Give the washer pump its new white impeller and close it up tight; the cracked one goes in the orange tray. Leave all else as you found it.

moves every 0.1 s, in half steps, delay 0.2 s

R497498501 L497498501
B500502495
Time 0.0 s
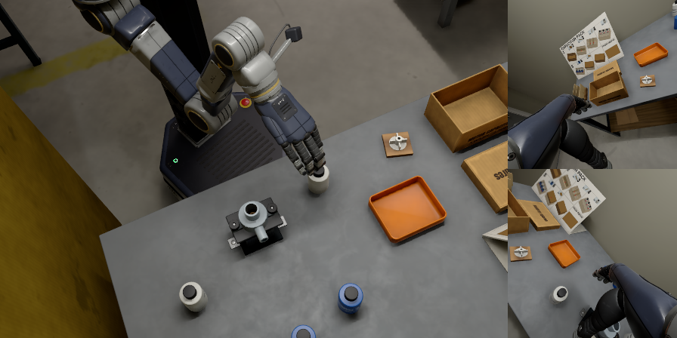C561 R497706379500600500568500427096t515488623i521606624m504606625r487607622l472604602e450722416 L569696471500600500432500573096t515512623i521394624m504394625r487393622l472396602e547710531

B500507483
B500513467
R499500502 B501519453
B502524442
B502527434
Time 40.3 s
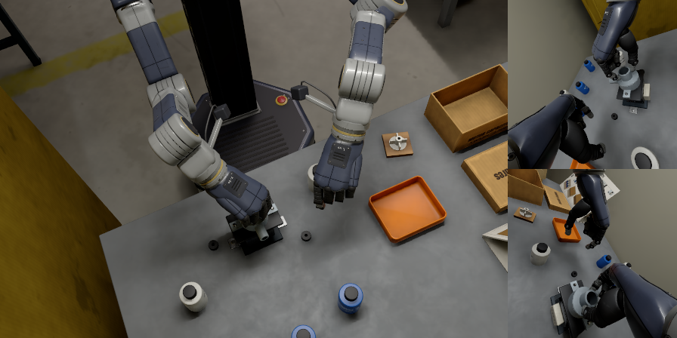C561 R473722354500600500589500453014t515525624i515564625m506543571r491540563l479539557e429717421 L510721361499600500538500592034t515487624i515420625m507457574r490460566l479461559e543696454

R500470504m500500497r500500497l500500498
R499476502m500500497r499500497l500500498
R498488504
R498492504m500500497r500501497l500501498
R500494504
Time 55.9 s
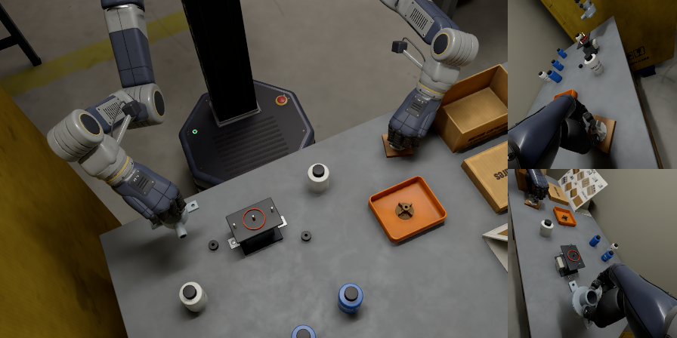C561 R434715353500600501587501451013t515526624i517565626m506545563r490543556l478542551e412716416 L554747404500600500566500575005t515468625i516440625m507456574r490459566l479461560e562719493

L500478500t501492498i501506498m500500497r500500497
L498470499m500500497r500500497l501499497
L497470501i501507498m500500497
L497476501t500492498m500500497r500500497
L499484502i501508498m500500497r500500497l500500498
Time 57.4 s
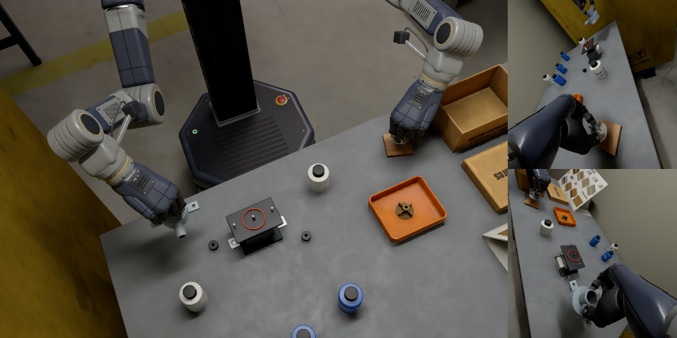C561 R434715353500600501587501451014t517526624i517565626m506545563r490543556l478542551e412716416 L553739403500600500566500575003t515467624i516442625m507455563r490458556l478459551e564716491

L439470464497492501500r500499500
L425464458497492501500i502512496e491480457
L416460453498490499500t501488496
L410466451500490500500t501487496i502513495
L411472449497490501500
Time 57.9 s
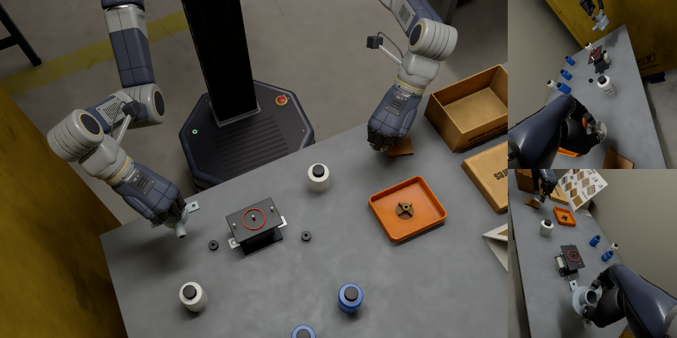C561 R434715353500600501587501451014t517526624i517565626m506545563r490543556l478542551e412716416 L538732394500600499561501579003t516466624i516442625m507455563r490457556l478458551e562713484

L411480449497490501500i502514495
L411484449497490501500t502486496e466478443
L410486447497490501500e464474444
L410488447497488501500t502485495i503515494
L409490444497488501500
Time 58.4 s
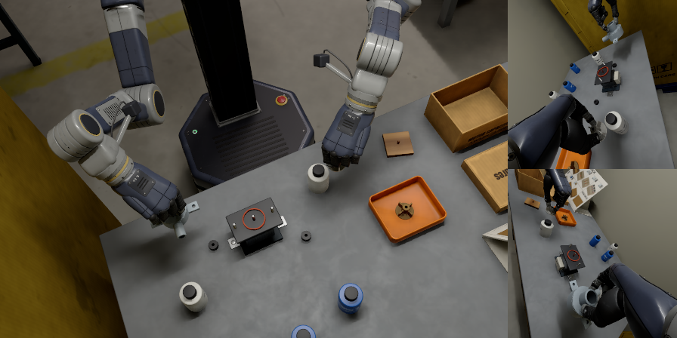C561 R434715353500600501587501451014t517526624i517565626m506545563r490543556l478542551e412716416 L514726379499600498553502585003t515466624i516442625m507455563r490457556l478458551e554707469

L409490444497490501500
L411490445497490501500
L412492447497490501500e434466451
Rt501520494i502479492 L416494453497490501500
L426496460496492500500
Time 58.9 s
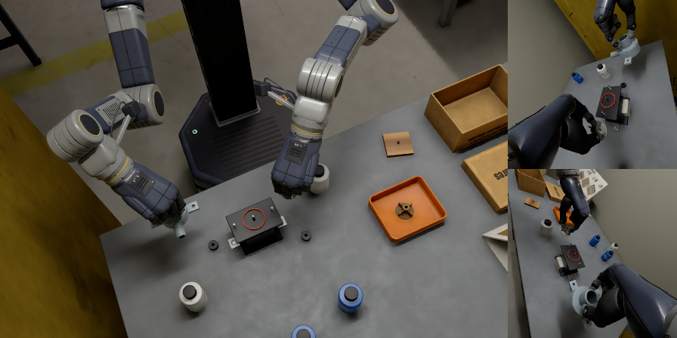C561 R433715353500600501587501451014t517526624i517565626m506545563r490543556l478542551e412716416 L488723363499600497544503590002t515466624i517442625m507455563r490457556l478458551e539700453

L442500468496494500500
L458502477497494501500
L479504488
L495508498t502487496i501513495
L503506503t501492498i500508498
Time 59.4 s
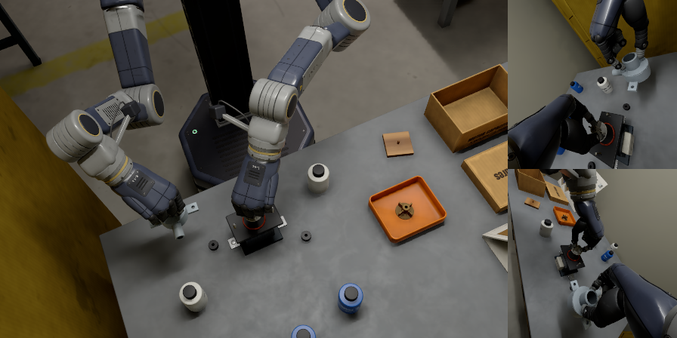C561 R433715353500600501587501451014t517526624i515564626m506545563r490543556l478542551e412716416 L471723354498600496538504592002t516466624i517442625m507455563r490457556l478458551e523694445

L503504503t501494498i500506498
L503500503
Ll500500501
hold
Rt500520494
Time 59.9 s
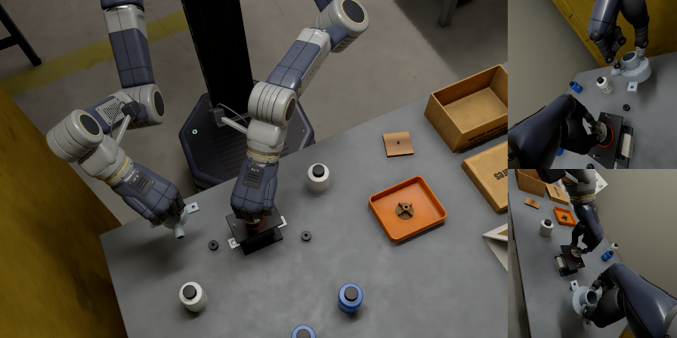C561 R433715353500600501587501451014t517526624i515564626m506545563r490543556l478542551e412716416 L471725353498600495538505592003t516467624i516442625m507455563r490457556l478458551e522694445

hold
hold
L503498503
hold
hold
hold
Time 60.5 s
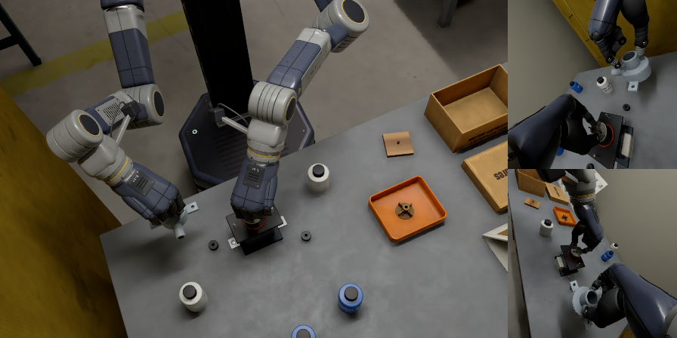C561 R433715353500600501587501451014t516526624i515564625m506545563r490543556l478542551e412716416 L472725353498600495538505592003t516467624i516442625m507455563r490457556l478458551e522695445

L503502503501500498500
L503506503
L501508503501500498500
L501508503
L501506503
L503506503
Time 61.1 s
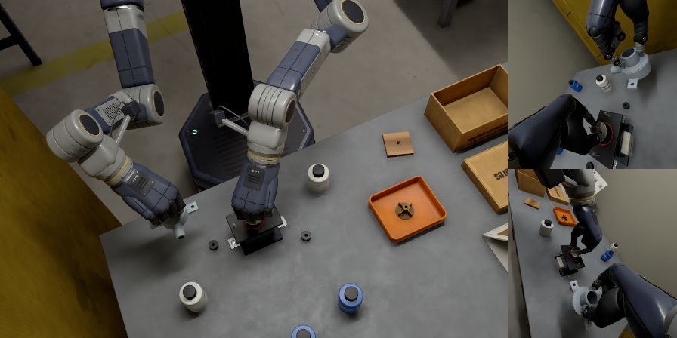C561 R433715353500600501587501451014t516526624i515564625m506545563r490543556l478542551e412716416 L472726353500600496538504592003t516467624i516442625m507455563r490457556l478458551e522695445

L503506503
L503506503
L503504503
L503502503
L503502503
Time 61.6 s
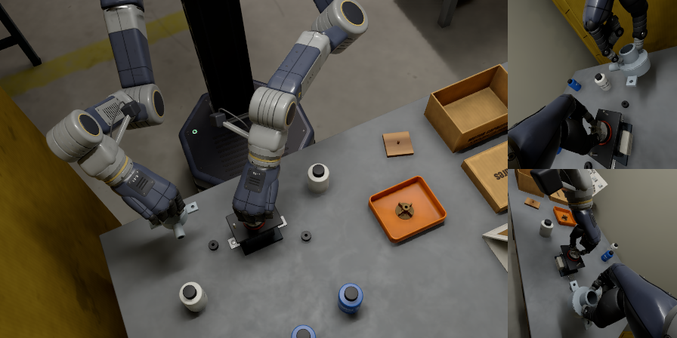C561 R433715353500600501587501451014t516526624i515564625m506545563r490543556l478542551e412716416 L472728353500600496538504592003t516467624i516442625m507455563r490457556l478458551e522696445

Lt500493498i501508497
Lt500492498
Ll500500499
hold
Lt500491497i502509497
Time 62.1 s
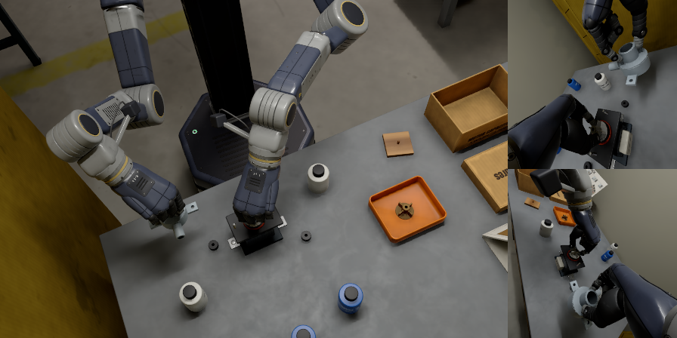C561 R433715353500600501587501451014t516526624i515564625m506545563r490543556l478542551e412716416 L472729353500600496538504592003t516467624i516442625m507455563r490457556l478458551e522696445

hold
L501504503i502510497
L501510503t500491497
L501514503t500490497
L503512503t500489497i501511496
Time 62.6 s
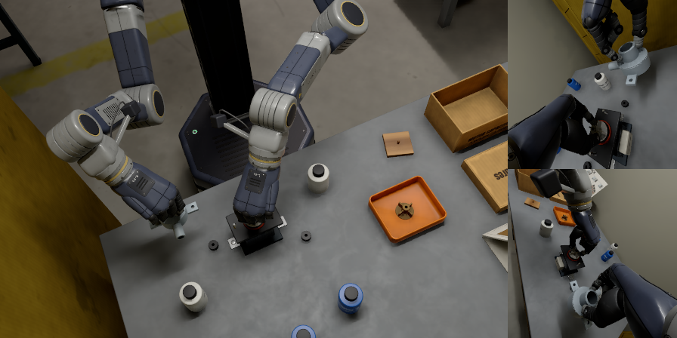C561 R433715353500600501587501451014t516526624i515564625m506545563r490543556l478542551e412716416 L472730353500600496538504592003t516467624i517442625m507455563r490457556l478458551e522696445

Rt500520494i503479492 L503508503t500487496i501513495
L504504502t500486495i502515494
L505504502t501485495i503515494
L505504502
hold
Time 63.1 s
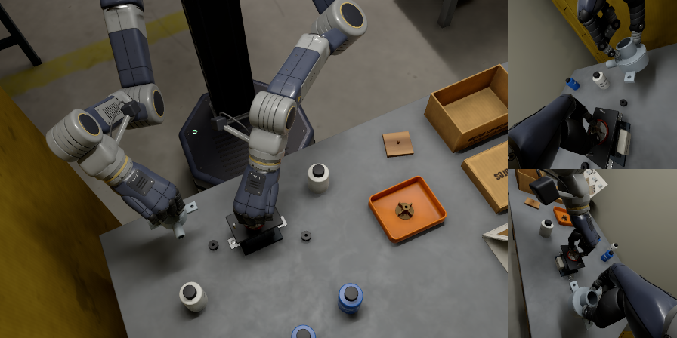C561 R433715353500600501587501451014t514525624i515564625m506545563r490543556l478542551e412716416 L472732353500600496538504592002t516466624i516442625m507455563r490457556l478458551e522698445

hold
L503500503t500489497i501511496
L503498503t500496499i500504499
Lt500501500i500499500
L503496503t500502500i500498500
L503484503t500503500i500497500
L504468502499498502500t500504500i500496500
L511462505499492506500t499512500i499486500m500501505r500502503l501501504
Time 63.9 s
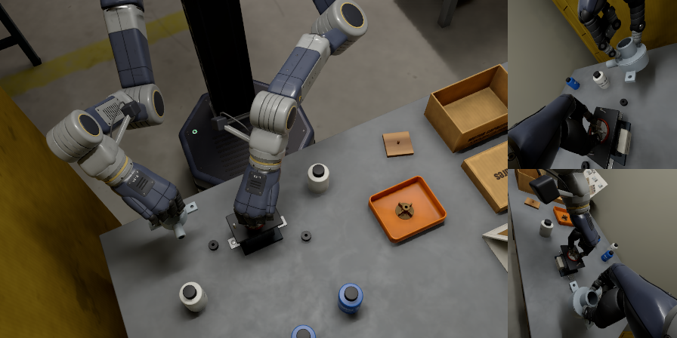C561 R433715353500600501587501451014t514525624i515564625m506545563r490543556l478542551e412716416 L472731354500600496538503592006t517468624i517440625m507455563r490457556l478458551e522698445

L521470507500484509500m500501506r500501503l501501503e522490505
Rt503520495 L532484508501476513500t499509500m499500506r500502506l501502506
L538496508501472518500i499496500m499500506r500501503l500501503
L542502508503472519500m500500505
R504498502t503522494 L543504506503472519500m500501504r500502503l500500502
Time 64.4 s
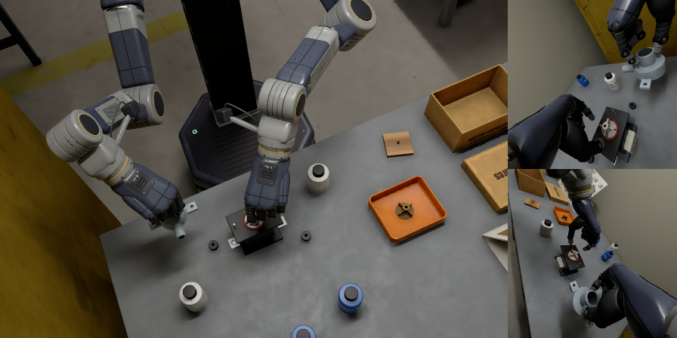C561 R433715353500600501587501451014t514525624i515564625m506545563r490543556l478542551e412716416 L477724354492600496524506597024t515480624i516426625m506456569r490459561l478460555e526696446

R519498502 L542502508501470518500
R538498504498502499500 L542500510501470518500r500501503
R560496503 L542500510501472518500r500500502l501500502
R578496502 L542502508502472516500
R594496505 L542502508503472517500r500499501
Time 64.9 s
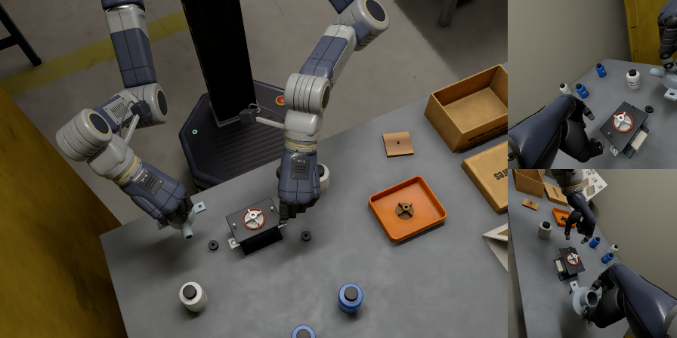C561 R439715353500600501587500450014t515525624i515563625m506545563r490543556l478542551e414716416 L488725355476597493496506600025t515481624i515425625m506457574r490461564l478461558e534702451

R602498508498502499500 L540502509502472516500r500499501e519512515
R599498509 L533502510501476513500
R588498509 L528502510501480512500
R569502507 L520502509502484510500
R547508503 L515502507501488507500
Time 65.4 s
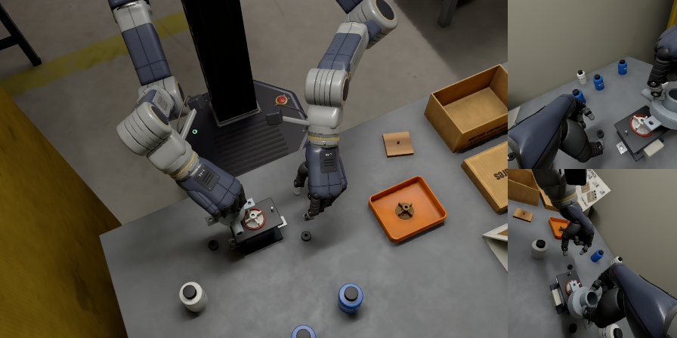C561 R465715354500600500586500450014t515525624i515563625m506545563r490543556l478542551e425715418 L498726357464593487470502596025t515481624i515425625m506457574r490460566l479461559e540707456

R523512502 L509502504500494504500
R505512502499500497500 L505500502499496502500
R497508501
R497502501
L501500503500500500500
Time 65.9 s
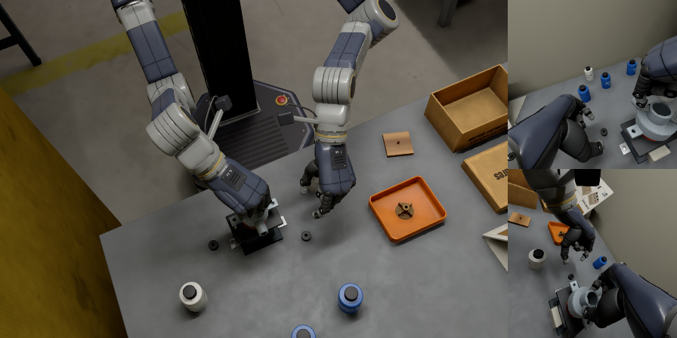C561 R474718354501600500586499449014t515525624i515563625m506545563r490543556l478542551e429715420 L501726357461591484462500593025t515481624i515425625m506457574r490460566l479461559e541709458

hold
hold
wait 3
R497500503 L497498501
hold
R497498501 L497498501
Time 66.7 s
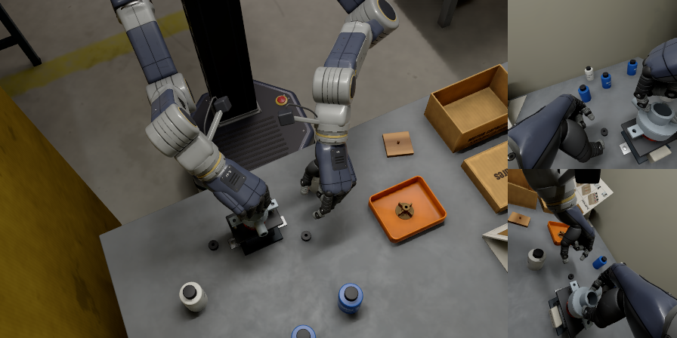C561 R474718354501600500586499449014t515525624i515563625m506545563r490543556l478542551e429715420 L502727357461591484462500593025t515481624i515425625m506457574r490460566l479461559e541709459

hold
hold
L498498504
R499500502499500502500
R500500500501498503500
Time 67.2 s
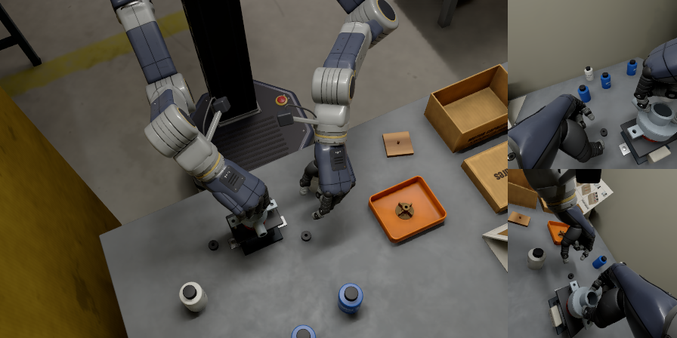C561 R473718354501600500586499449014t515525624i515563625m506545563r490543556l478542551e429715420 L501727357461591484462500593025t515481624i515425625m506457574r490460566l479461559e541709458

R501502498501498503500
R500504500
R499508502
R499506502
R497506501
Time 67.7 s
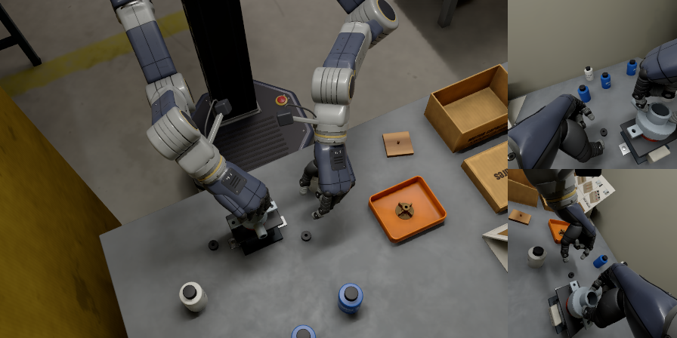C561 R473719353500600500587501450014t515525624i515563625m506545563r490543556l478542551e429715419 L501727357461591484462500593025t515481624i515425625m506457574r490460566l479461559e541709458

R497506503
R498508504
R499508502
R499508502
hold
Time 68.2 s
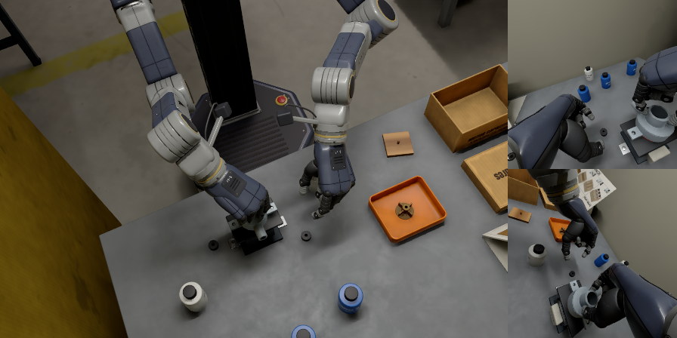C561 R473721353500600500587501450014t515525624i515563625m506545563r490543556l478542551e428716420 L501727357461591484462500593025t515481624i515425625m506457574r490460566l479461559e541709458

R499502502
hold
R501500503
hold
hold
hold
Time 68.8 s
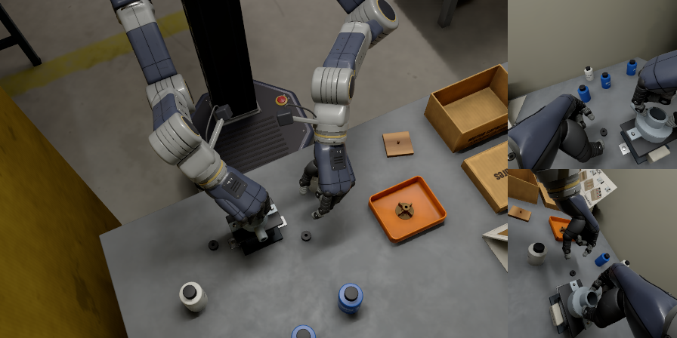C561 R473723353500600500587501450014t515525624i515563625m506545563r490543556l478542551e428717421 L501727357461591484462500593025t515481624i515425625m506457574r490460566l479461559e541709458

R498502504
R498508504
R499508502
R499506502
R499506502
hold
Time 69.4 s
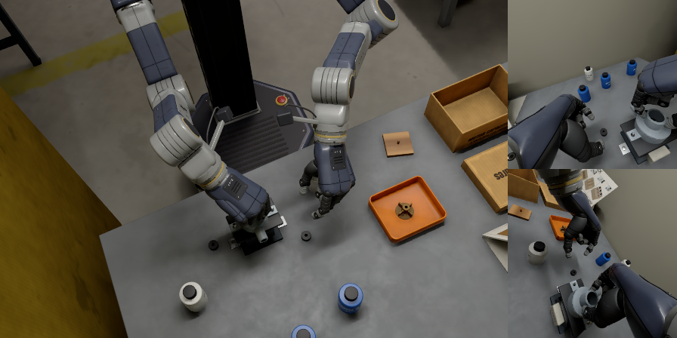C561 R473724353500600500587501450014t515525624i515563625m506545563r490543556l478542551e428718421 L501727357461591484462500593025t515481624i515425625m506457574r490460566l479461559e541709458

Rt501521494i503481493
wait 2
R499500502t501511498i502490498 L498504499
R499496502t501500500i500499500 L498508499
Rt500498500i500501500 L497512497
R499496502t500497500i500502500 L497514497
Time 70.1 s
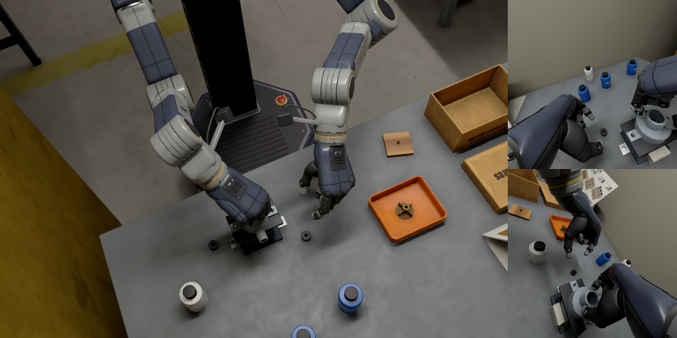C561 R473725353500600500587501450015t515524625i515564625m506545563r490543556l478542551e428718421 L501727357461591484462500593025t515481624i515425625m506457574r490460566l479461559e541709458

R499482502t500497500i500504500 L497516497
R496468500500502500500t500493500i500510500m500500502r500499502l500499501 L498518495
R478468495504508495500t500493500i500511500m500499507r500496503l501497503 L499520493
R461476489509516491500t500496500m500498508r500498506l501498505 L497524492
R447486485509524489500m500499507r500499504l500499504e489498495 L495526491
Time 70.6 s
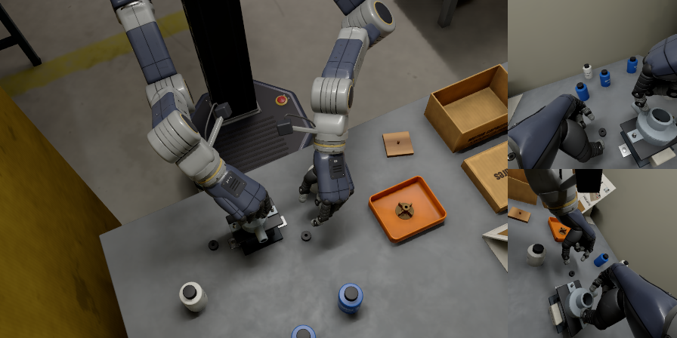C561 R472720353500600501586501449024t515518625i515571626m506544564r490542557l478541551e428716420 L501732355461591484462500593025t515481624i515425625m506457574r490460566l479461559e539711458

R443500485511528485500m500500505r500500503l500500503 L495526491
R450520489514528484500r500501504 L494526493
R458538490513528486500l501500502 L494524495
R465552491513528486500m500500501 L495522496
R468562492513530486500r500500502l500500502 L500518496
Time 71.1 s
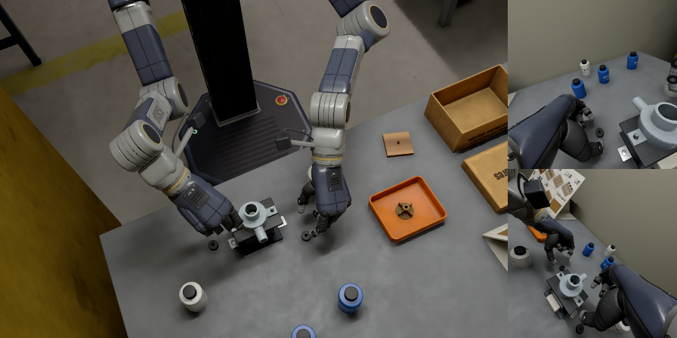C561 R460721349514598510572497430029t515516625i515577626m506543573r490541563l478539557e425718420 L499739352461591484462500593025t515481624i515425625m506457574r490460566l479461559e537712458

R469562495513530486500l500500502 L500514496
R469558497511528485500r500499501 L497512497
R470552498510524487500 L498510499
R477546498509520491500 L500508500
R485536500506516492500 L500506500
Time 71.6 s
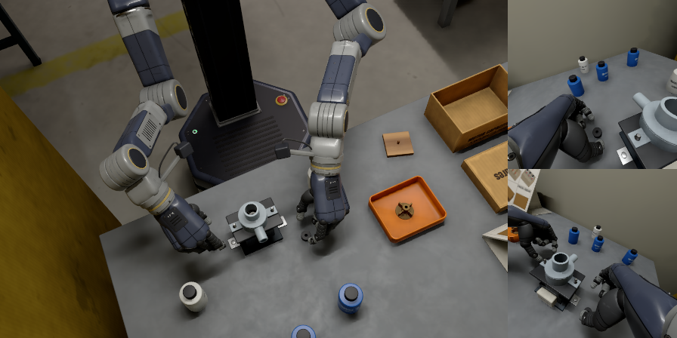C561 R451737347531594516550498413029t515516625i515577626m506543574r490541566l479539559e421728427 L499744351461591484462500593025t515481624i515425625m506457574r490460566l479461559e535714457

R489526500505512494500 L499504502
R493514501503508497500
R497508501 L499500502
R499504502500502500500
R501502503
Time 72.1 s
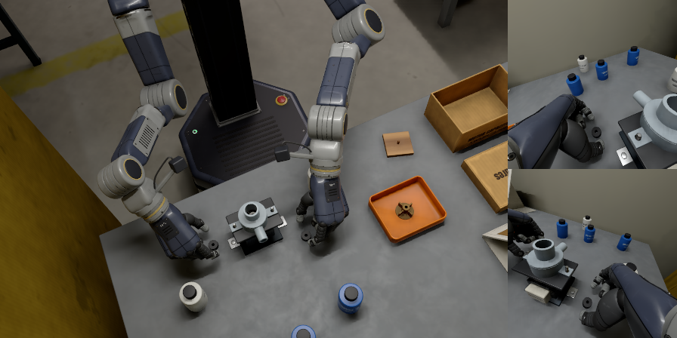C561 R448745346539591516539500408029t515516625i515577626m506543574r490540566l479539560e420732431 L499746350461591484462500593025t515481624i515425625m506457574r490460566l479461559e534714457

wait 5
R501498503
hold
hold
R501510503t500501500i500499500 L502512501e501496498
R501520503t500507499i500494499 L502524501500498500500
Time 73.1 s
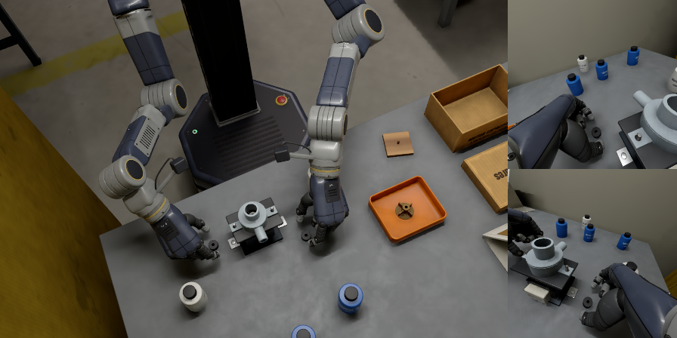C561 R448746346539591516538500408029t515516625i515577626m506543574r490540566l479539560e420733431 L499746350461591484462500593025t515481624i515425625m506457574r490460566l479461559e534714457

R501520503t500503500i500498500 L502520501
R501512503t500508499i500493499m500500499r500500499l500500499 L499512502
R499506502t500498500i500502500m500500501r499500500l501500500 L499504502
R498502504t500498500
R498500504r500500501l500500501 L501500503
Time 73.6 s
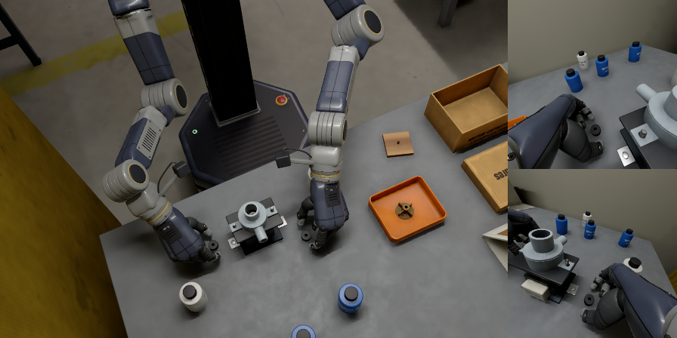C561 R449750346539591516538500408021t515522624i515572625m506543573r490540565l479539559e420734432 L499750350461591484462500592025t515481624i515425625m506457574r490460566l479461559e534715458

hold
hold
hold
R501502503t500509500i500493500 L499500502t500493500i500508500
R501504503t500513500i500489500 L499502502t500489500i500512500
R499504502t500512500i500489500 L498502504t500489500i500512500
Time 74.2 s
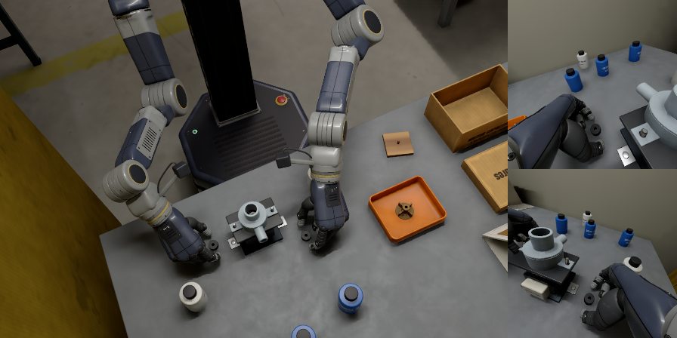C561 R448750347539591516538500408025t515519624i515575625m506543575r490540566l478539560e420734433 L499751350461591484462500592025t515481624i515425625m506457574r490460566l479461559e534715458

Rt500511500i500489500 L498500504t500490500i501512500
Rt500500499i500498500 Lt500491501i500505500
R501496503t500504499i500496499m500500498r500500499l501500499 L499496502t500498500
R501486503t501508497i502492497m500500497r500500497l501500497 L499488502i500505498r500500499
R500474500t501510497i501491497 L501476503t500495497i501510496m500500497r500500497l500500498
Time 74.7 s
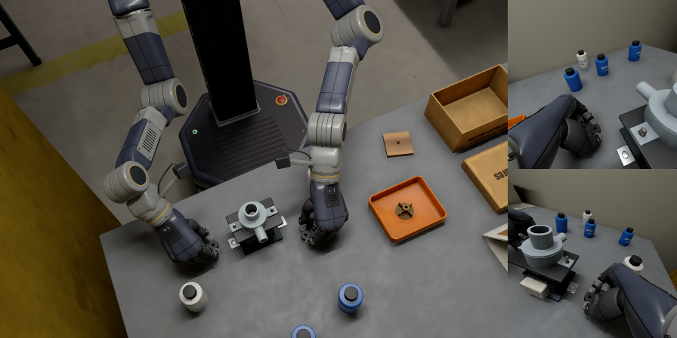C561 R448751347539591516538500408007t515531624i515564626m506543575r490540566l478539560e419734433 L499751350461591484462500592007t515469625i516438626m506457574r490460566l479461559e534715458

R500468500t501511497i501491497m500500497r500500497 L501468503t501491497i502512496
R500470500m500500497r500500497l501500497 L499470502t501489496i502509497m500500497r500500497l501500497
R499478502m500500497 L499480502t501487496i501510497m500500497r500500497
R499488502m500500497r500500497 L501488503i501510497m500500497r500500497l501499498
Rm500500497r500500497l500500498 L501492503m500500497r500500497l500500498
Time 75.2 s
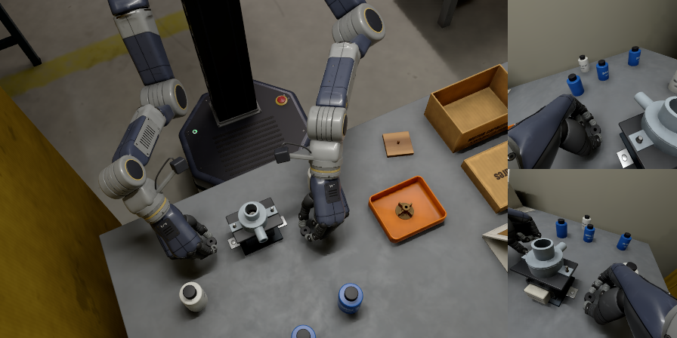C561 R448745346539591516538500408005t515533624i515562625m506543570r490540562l479539556e420732431 L499745350461591484461500592006t515470624i516440625m506457571r490460563l479461557e534713457

R501496503 L499494502t501489497i502511497m500500497r500500497l500500498
Rm500500497r500501497l500500498
Lm500500497r500499497l500499498
Rm500500497l500501498
Lm500500497l500499498
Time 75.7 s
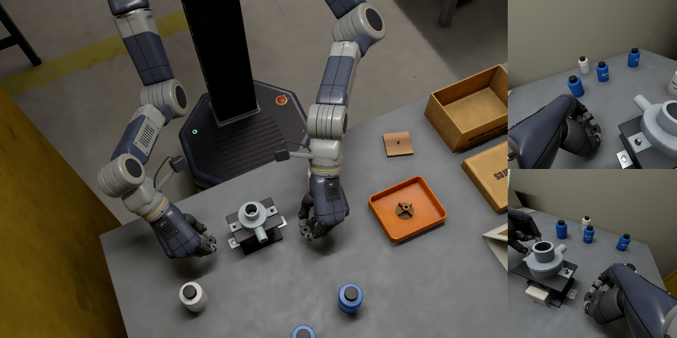C561 R448744346539591516538500408005t515533624i515563625m507544566r491540558l479539553e420732430 L499744350461591484462500592006t515469624i516440626m506456567r491460559l479460554e534713457

R501496503m500501498r499501499 L498496504
R506484505 L492484507m500499498r499499499
R515468507i502490497r499501499l500501500 L484468511l500499499
R525448507 L471446516
R531434509 L461430520e499474487
R534428511 L456426524r500498499e500470485
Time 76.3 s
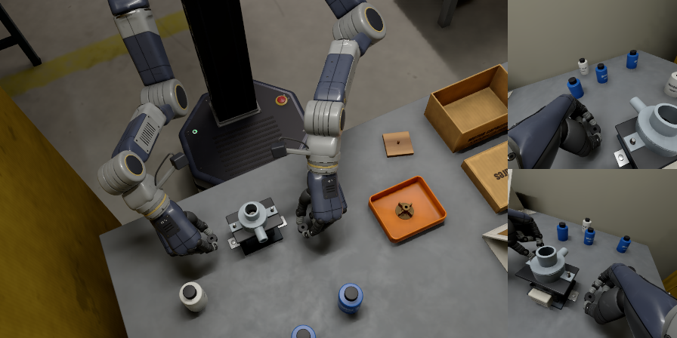C561 R450741347539591516538500408006t515533624i515563625m507544563r490542557l479540551e421731430 L497741350461591484462500592006t515469624i516440626m506455563r490458557l478459552e535712456

R536434512 L455434526
R538462513 L454462523
R534490511 L460490517
R522506510 L475506511
R508508506 L491510505
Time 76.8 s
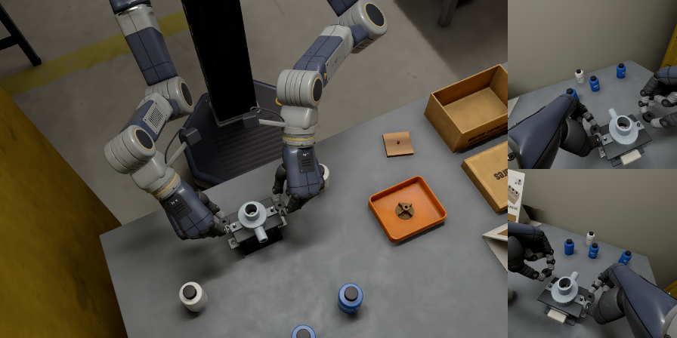C561 R459725349539591516538500408006t515533624i516563625m507545563r490542556l478541551e425725426 L485725356461591484461500592007t515469624i516440626m506455563r490457556l478458551e534707453

R503506503 L499508502
R503502503
L501500503
hold
hold
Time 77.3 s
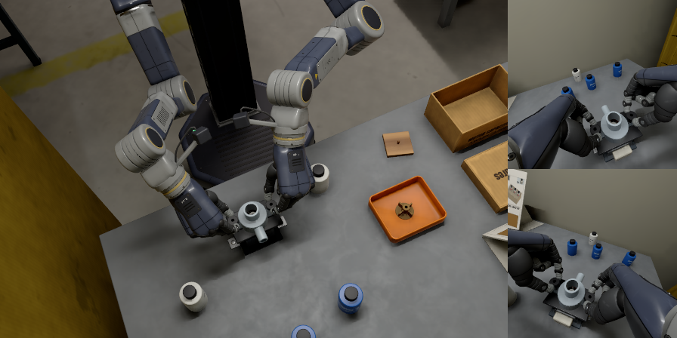C561 R463727350539591516538500408006t515533624i516563625m507545563r490542556l478541551e427726427 L482726357461591484462500592007t515469624i516440626m506455563r490457556l478458551e532708453

hold
R499500502 L500504504
R497502501 L499508506
R497504501 L500508504
R500506500 L499504502
R502506501 L501504503
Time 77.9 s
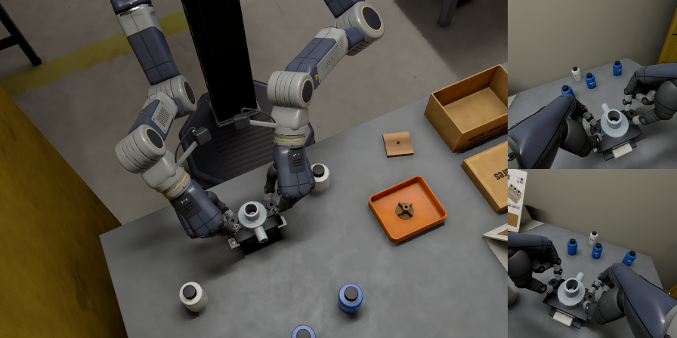C561 R462727350539591516538500408006t515533624i516563625m507545563r490542556l478541551e426726427 L482728358461591484462500592007t515469624i516440626m506455563r490457556l478458551e533709454

R502508501 L501504503
R502506501 L501506503
R499504502 L501506503
R499502502 L501504503
R499502502 Lt502489497
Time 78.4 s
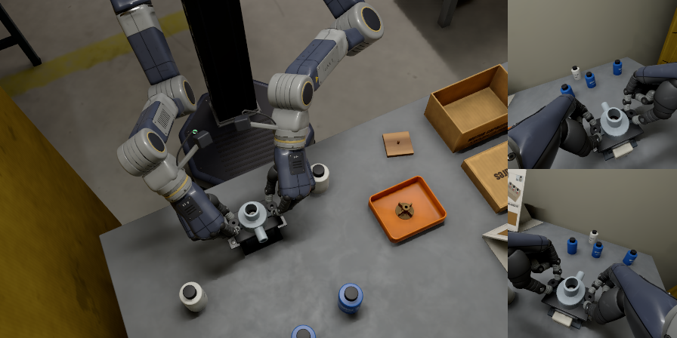C561 R463729349539591516538500408006t515533624i516562625m507545563r490542556l478541551e426727428 L482730358461591484462500592007t515469624i516440626m506455563r490457556l478458551e533710454

R501500503 L499500502
hold
hold
hold
R499502502500506500500t501505499i500495499 L501500503500506500500t501495499i501506498
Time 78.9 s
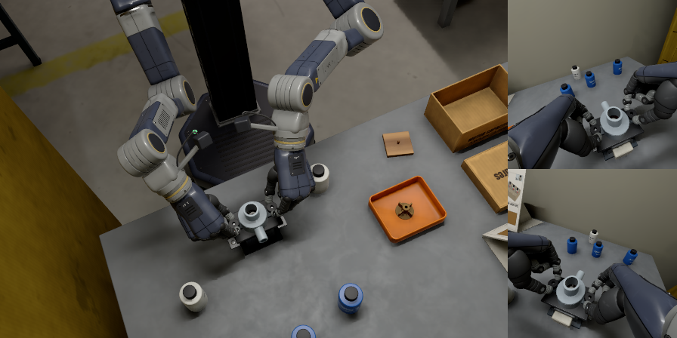C561 R462730349539591516538500408006t515533624i516562625m507545563r490542556l478541551e426727428 L482730357461591484462500592007t516469624i516440626m506455563r490457556l478458551e532710454

R499504502500510500500t501500500i500499500 L502500501500512500500t499500500i500501500
R501502503500508500500t500499500i500502500 Lt500502500i500498500
R497498501500502500500t500498500i501503500 L503498503t500503500i500497500
R487500501500494500500t500497500i500504500 L510500507500494500500t500503500i500496500
R479500502500490500500t500490500i500508500m500499503r500499502l500500502 L517500506500490500500t500507500i500490500m500500502r500501502l500501501
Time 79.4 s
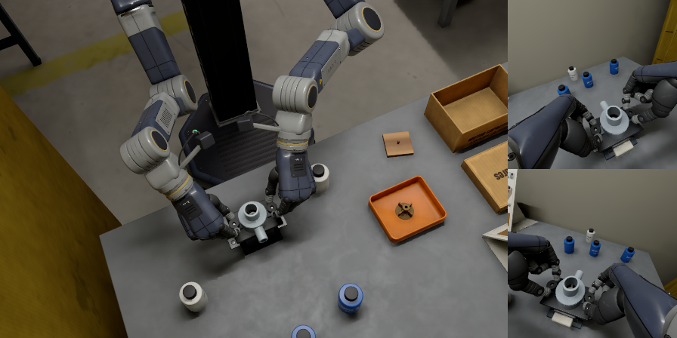C561 R462730349540591514534500406008t515531624i516563625m507544563r490542556l478541551e426728429 L483730357460591486466500594009t516471624i516438626m506455563r490457556l478458551e533710454

R491498520t500489500i499509500m500500506l500499504 L506498487t499510500i499488500m500503504r500504504l500500503
R505496537m500498507r500499506l500499503 L491496472t499507500m500502508r500501505l500501504
R503500528500498500500i499504500m500500506r500499504l501498504 L497496481m500501507r500501503l501503504
R492502512500498500500i500498500m500500505l501499503 L515498496t501499500m500499506r500500506l501502505
R484500511i501494500m500501504r500500502l501499503 L522498495m500499504
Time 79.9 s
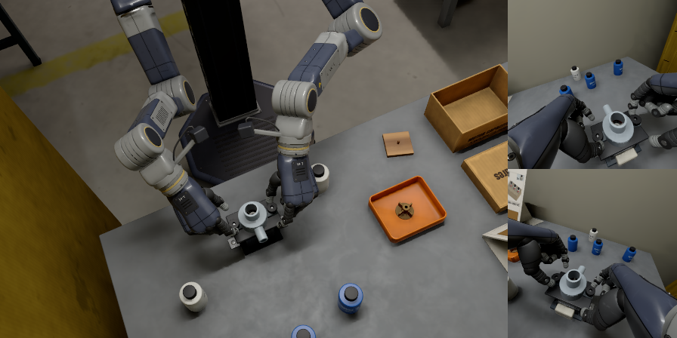C561 R460730353539591516538500407026t515520624i514579625m507543569r490541560l478540555e425730430 L483731354461591485463499593027t514484624i515425626m506458569r490459560l478459554e531709453

R482500516i501492500r500500502 L524498486t500495500r500501505e506486496
R488500521i501489500l500500502 L519498478498498499500t499491500r500500502l500500502
R497500525i502487500r500500502 L510500474t500486500
R513500525i503485499r500500502 L492498479t503482499
R522502523i504483499 L479498484t508481499
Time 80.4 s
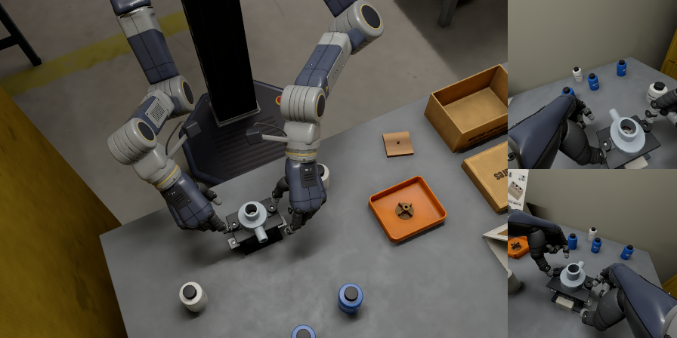C561 R457730356539591515537499407030t515519624i513583625m507544574r490540564l478539558e424732432 L488731351461591485462499593038t511494624i515425626m506457574r490460566l478461559e532706452

R506502527i504481499l501500501 L499498488t512486499
R484502526i505479498 L530498496t511494500
R481500494i505480498 L546496529t502504501
R488496453i500503500 L526498560t498508501
R516498446i498510501 L481502557
